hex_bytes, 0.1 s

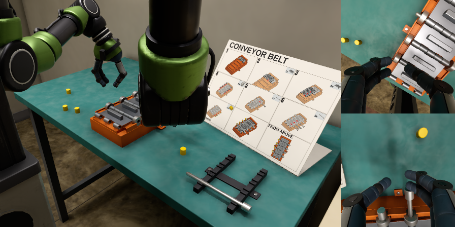R 17 469 785, 0 100 0, -67 0 -75, 24, tips 0 -21 146, 12 20 146, -12 20 147. L -203 383 883, -7 99 14, 96 10 -26, 21, tips 0 20 145, 12 -19 146, -12 -19 146. Base. Camera 1379, 0 50 87, 100 0 0

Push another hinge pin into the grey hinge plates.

7EC7FD802800800800CEF8008008008008008008008008008047FD803800800800D4C800800800800800800800800800800800800
